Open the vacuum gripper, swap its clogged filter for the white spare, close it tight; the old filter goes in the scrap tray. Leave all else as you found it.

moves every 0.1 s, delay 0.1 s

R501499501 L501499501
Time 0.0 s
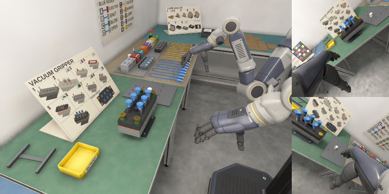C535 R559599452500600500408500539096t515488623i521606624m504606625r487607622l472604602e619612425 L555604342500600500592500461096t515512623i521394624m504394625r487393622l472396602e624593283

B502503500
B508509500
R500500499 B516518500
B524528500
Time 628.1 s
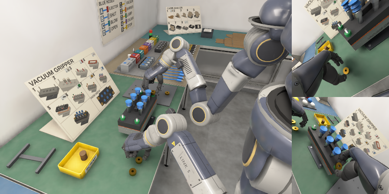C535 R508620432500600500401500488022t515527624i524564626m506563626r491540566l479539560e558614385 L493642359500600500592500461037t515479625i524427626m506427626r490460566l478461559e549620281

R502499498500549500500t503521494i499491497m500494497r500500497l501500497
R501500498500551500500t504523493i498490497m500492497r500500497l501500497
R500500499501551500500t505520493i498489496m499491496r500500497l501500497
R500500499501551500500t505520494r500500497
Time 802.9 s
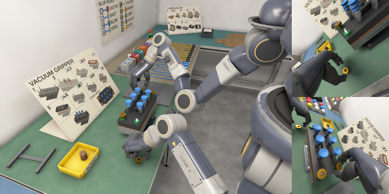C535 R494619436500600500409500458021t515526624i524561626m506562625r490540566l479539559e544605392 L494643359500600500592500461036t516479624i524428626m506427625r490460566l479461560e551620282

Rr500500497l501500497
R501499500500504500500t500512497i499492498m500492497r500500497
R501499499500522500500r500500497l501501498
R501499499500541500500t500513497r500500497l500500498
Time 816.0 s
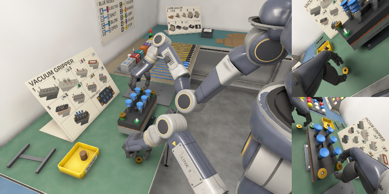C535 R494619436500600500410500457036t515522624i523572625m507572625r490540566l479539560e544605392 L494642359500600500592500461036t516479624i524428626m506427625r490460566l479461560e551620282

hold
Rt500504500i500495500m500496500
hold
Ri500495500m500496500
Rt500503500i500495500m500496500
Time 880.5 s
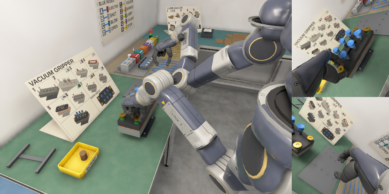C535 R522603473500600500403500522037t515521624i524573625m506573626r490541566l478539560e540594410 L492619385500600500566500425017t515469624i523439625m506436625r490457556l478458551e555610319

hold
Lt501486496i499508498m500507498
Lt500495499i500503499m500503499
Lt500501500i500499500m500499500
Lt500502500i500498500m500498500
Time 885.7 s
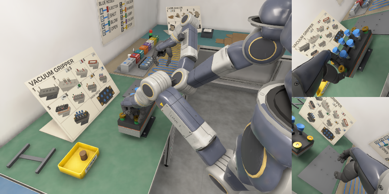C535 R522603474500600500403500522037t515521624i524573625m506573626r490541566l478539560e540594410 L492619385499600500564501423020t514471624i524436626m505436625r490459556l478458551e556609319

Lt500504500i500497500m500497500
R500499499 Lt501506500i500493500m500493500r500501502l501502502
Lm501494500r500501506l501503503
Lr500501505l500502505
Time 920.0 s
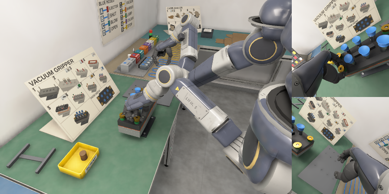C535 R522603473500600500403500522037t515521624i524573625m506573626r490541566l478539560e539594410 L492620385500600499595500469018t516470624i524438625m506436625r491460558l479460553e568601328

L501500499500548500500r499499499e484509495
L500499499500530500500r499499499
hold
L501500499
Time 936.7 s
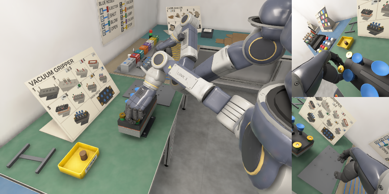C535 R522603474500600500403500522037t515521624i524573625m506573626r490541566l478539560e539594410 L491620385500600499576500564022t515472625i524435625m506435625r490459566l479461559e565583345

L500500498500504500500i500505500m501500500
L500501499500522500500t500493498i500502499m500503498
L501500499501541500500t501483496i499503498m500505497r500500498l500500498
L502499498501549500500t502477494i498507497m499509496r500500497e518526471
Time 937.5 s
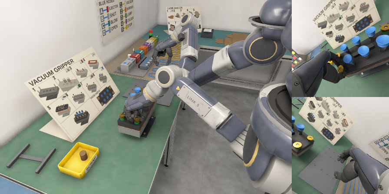C535 R522603473500600500403500522037t515521624i524573625m506573626r490541566l478539560e539594410 L492620385501600499595499469018t516470624i523438625m507436625r490460562l479460556e572597330

L499500498501547501500r500500497l500500498
L498499498501529500500e487504501
L498499498501510500500i498508497r500499497l500499498
hold
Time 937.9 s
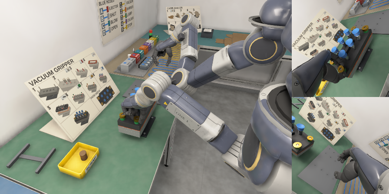C535 R522603473500600500403500522037t515521624i524573625m506573626r490541566l478539560e540594410 L492620385500600500564500423018t517471625i524438625m507437625r490460559l479460554e566602326

hold
Lt499484495i499506498m499507497l500500499
Lt500495499i500502500m500502500l501500500
Lt500501500i500499500m500499500r500500501l500500501
Lt500502500i500498500m500498500
L499500499t500503500i500497500m500497500
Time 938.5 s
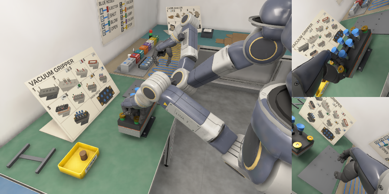C535 R522603474500600500403500522037t515521624i524573625m506573626r490541566l478539560e540594410 L492620385499600500564501423020t517472625i524437625m507436626r490459557l479459552e566602326

Lt499503500i500496500m500495500
Lt498506499i500493500m500494500r500500502l501501502
Lt498505499m500495500r500500504l501502503
Lt498502500i500496500r500501503l501502503
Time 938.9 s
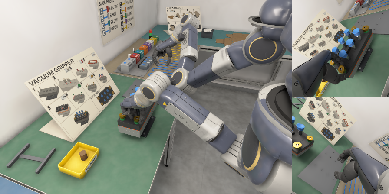C535 R521603474500600500403500522037t515521624i524573625m506573626r490541566l478539560e540594410 L491620385499600500565501424030t517477625i524432625m507431625r490459559l479460553e566602327

Lr500500502l500501503
L501500498500497500500r500500502
L501500498499479499500r500500502l500500502
L501500499500459499500r500500502
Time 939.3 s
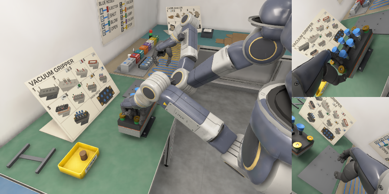C535 R522603474500600500403500522037t515521624i524573625m506573626r490541566l478539560e540594410 L492620385499600500566501425036t515479625i524428625m507428625r490459562l479462557e566602326

L502499500500450500500r500500502l500500501
L501498499500449501500r500500502l500499501
L500498499499449501500
L499499499499448500500
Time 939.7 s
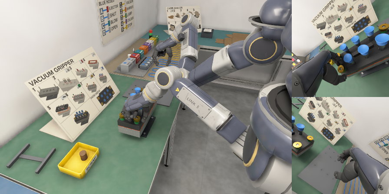C535 R522603474500600500403500522037t515521624i524573625m506573626r490541566l478539560e540594410 L492620385501600500599499484036t515479625i524428625m507428625r490459565l479461559e572596330

L499499499500448501500e486470532
L500499498500452501500
L501498498500471500500
L500498498500490500500
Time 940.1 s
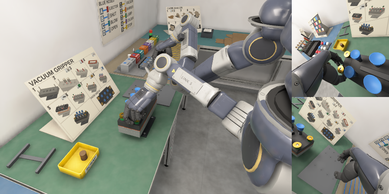C535 R521603474500600500403500522037t515521624i524573625m506573626r490541566l478539560e540594410 L491621385500600500582500558036t515479625i524428625m507428625r490459566l479461559e567584343

hold
hold
Lt500495500i500503500m500504500
Lt500494500i500504500m500505500
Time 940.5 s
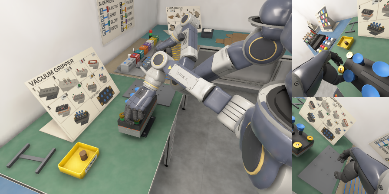C535 R522603473500600500403500522037t515521624i524573625m506573626r490541566l478539560e540594410 L491620385500600500576500565036t515479625i524428625m507428625r490459566l479461559e565583345

Lt500494500i500504500m500505500
Lt500494500i500504500m500505500
Lt500500499i500504500m500505500
Lt500500499i500504500m500505500
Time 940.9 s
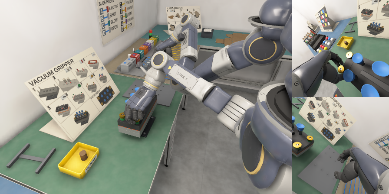C535 R522603474500600500403500522037t515521624i524573625m506573626r490541566l478539560e540594410 L491620385500600500576500564025t515473625i524433625m507434625r490459566l479461559e565583345

Li500504500m500501499
Li500504500m500500499
L501499499500504500500i500504500
L501500499500522500500i499500500
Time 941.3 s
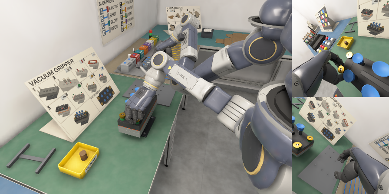C535 R521603473500600500403500522037t515521624i524573625m506573626r490541566l478539560e539594410 L491620385500600500576500564022t515475624i524438625m507437625r490459566l479461559e565583345

L501500499500541500500t501491498i499503499m500504499r500500499l500500499e520522476
L502500499500549500500t501484496i499507497m499507497r500500497l500500497
L502499499500551500500t501481494i499510496m499509496
L501499499500552500500t500483495r500500497l501499497
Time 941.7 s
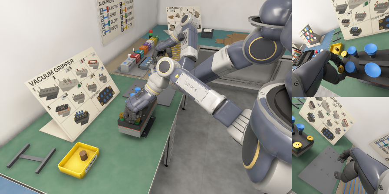C535 R522603473500600500403500522037t515521624i524573625m506573626r490541566l478539560e540594410 L491621385501600499598500518019t516472624i524438625m506437625r490459564l479461558e572591336

L500499498501551500500t500483495i498511497m500509497r500500497
L500499498501551500500l501499498e488515490
L500499498501548500500r500500497l500500498
L500499498501529501500l500500498
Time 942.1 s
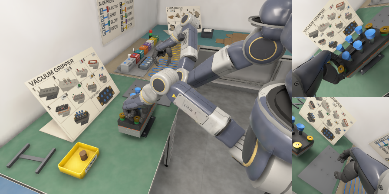C535 R522603474500600500403500522037t515521624i524573625m506573626r490541566l478539560e540594410 L492620385500600499582500443018t516471624i524439625m506438625r490459561l479460555e570600328

L500499498500510500500t499483495r500499497l500500498
hold
hold
Lt499487496i499508497m500506497l500499499
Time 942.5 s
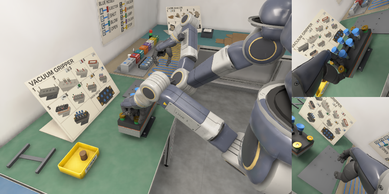C535 R522603474500600500403500522037t515521624i524573625m506573626r490541566l478539560e540594410 L492620385499600500564500423018t516471624i524439625m506438625r490459558l479460552e566601327

Lt500496499i500503499m500502499l500499500
Lt500501500i500499500m500499500l500500501
Lt500502500i499498500m500498500r500500501l500501501
Lt500503500i499497500m500497500
Lt500504500i500496500m500496500
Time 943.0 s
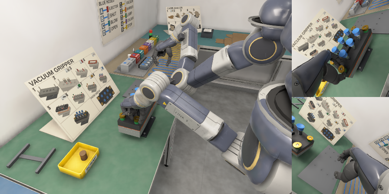C535 R522603474500600500403500522037t515521624i524573625m506573626r490541566l478539560e539594410 L492620385500600500564500423023t517474624i524436626m506436625r490459558l479459553e566601327

Lt499505500i500491500m500493500r500501503l500500502
Lt499503500r500501504l500500503
Li500496499m500496500r500500504l500501503
Lr499500504l500500502
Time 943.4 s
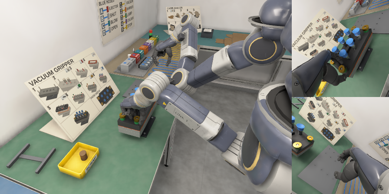C535 R522603473500600500403500522037t515521624i524573625m506573626r490541566l478539560e539594410 L491620385500600499564500423035t516478624i524427626m506429625r491460561l478460555e566601328

L501500499501496500500i500501500l500500502
L501500499500478500500r500500502
L500500498499459500500r500500502l500500502e520487505
L501499500500451500500
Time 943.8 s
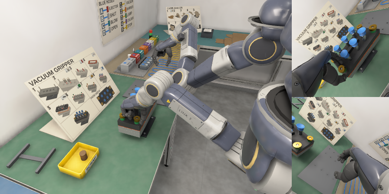C535 R521603473500600500403500522037t515521624i524573625m506573626r490541566l478539560e540594410 L491621385501600499580499440035t516478624i524428625m506428625r490460565l478460557e568601327

L502499500500449501500l501501502
L501499499500448501500
L499499499500448501500
L499499499499449500500
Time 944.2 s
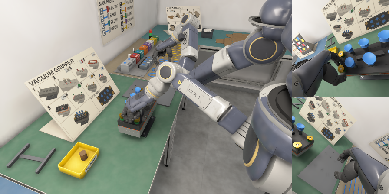C535 R522603474500600500403500522037t515521624i524573625m506573626r490541566l478539560e540594410 L492621385501600500599499514035t516478624i524428625m506428625r490460566l479461560e573592334

L500498499499453500500
L500498499500471501500e485480519
L500498498500490501500
hold
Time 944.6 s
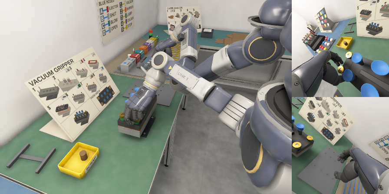C535 R521603474500600500403500522037t515521624i524573625m506573626r490541566l478539560e540594410 L491620385500600500577500564035t516478624i524428625m506428625r490460566l479461560e566582345

hold
Lt499497500i500504500m500504500
Lt499496500i500505500
Li500505500m500504500
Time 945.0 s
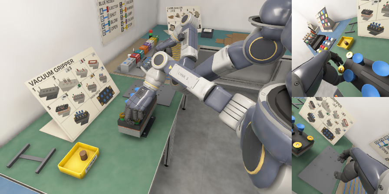C535 R522603473500600500403500522037t515521624i524573625m506573626r490541566l478539560e540594410 L491620385500600499577501564031t515477624i524430625m506430625r490460566l479461560e566582345

Lt500497500i500505500m500504500
Lt500497500i500505500m500504500
Lt500497500i500505500m500504500
Lt500496500i500505500m500504500
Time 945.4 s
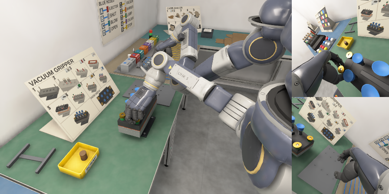C535 R522603474500600500403500522037t515521624i524573625m506573626r490541566l478539560e540594410 L491620385500600499577500564022t515473624i524437625m506435625r490460566l479461560e566582345

Lt500501500i500501500m501500500
Lt501493499i499503499m500503499r500500499l500500499
Lt501485496i499506497m500506497r500500497l500500497
L501500499500503500500t502480494i498509497m499509496
L501500499500521500500r500500497l501500497
L501500498500541499500t502481494i498510497m500509496r500500497
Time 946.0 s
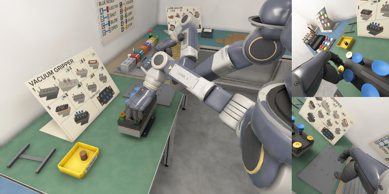C535 R522603474500600500403500522037t515521624i524573625m506573626r490541566l478539560e540594410 L491620385500600499578500563018t515471624i524439625m506437625r490460564l479461557e566582345

L501500498500550500500t501482494m500509497l501499498e519526472
L501500498501551500500r500500497l500500498
L501500498501551500500
L500501498500551500500t498482495r500499497l500500498
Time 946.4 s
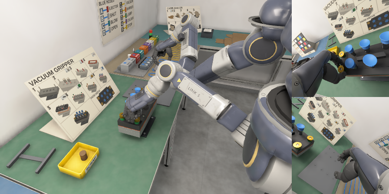C535 R522603473500600500403500522037t515521624i524573625m506573626r490541566l478539560e539594410 L492620385501600500600499498017t517470624i523439625m506437625r490460561l479460554e574593333

L500500498500551500500
L500500498500548500500
L500500498501530501500t498482494r500499498l500499499e487505500
L499500498501510500500
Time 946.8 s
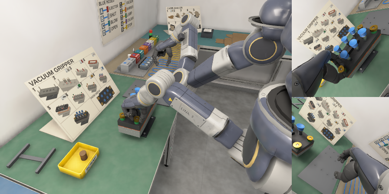C535 R522603474500600500403500522037t515521624i524573625m506573626r490541566l478539560e539594410 L492620385500600499571500429017t517471624i523439625m506437625r490459558l479460553e569600328

hold
Lt497481494r500499499l500499499
hold
hold
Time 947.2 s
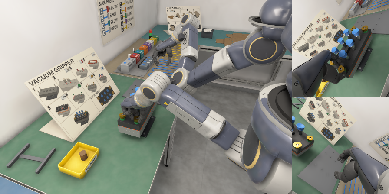C535 R522603474500600500403500522037t515521624i524573625m506573626r490541566l478539560e540594410 L492620385499600500564500423017t517471624i523439625m506438625r490458556l478459551e568600328

hold
hold
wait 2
Lt496481494r499499500
hold
